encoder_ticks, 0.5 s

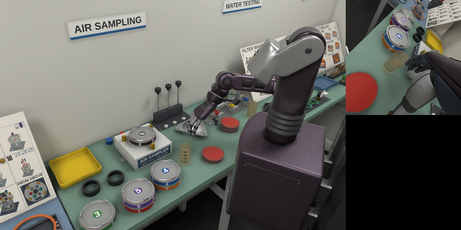R joints 117 103 -115 129 103 -67 -33, 315 -303 899, -3 -7 -100, 54 84 -8, 81, tips 13 -16 100, 17 95 101, 4 94 103, -11 96 99, -23 92 83. Torso joints 584. Base. Camera 47 478 1487, 39 -75 -54, -88 -47 1
3379,3224,744,3519,3217,1286,1675,81,13,-16,100,17,95,101,4,94,103,-11,96,99,-23,92,83,584,0,0,2048

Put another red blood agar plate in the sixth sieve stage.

3281,3269,693,3496,3341,1280,1263,81,13,-16,100,18,95,101,4,95,102,-11,96,99,-24,93,82,585,0,0,2048
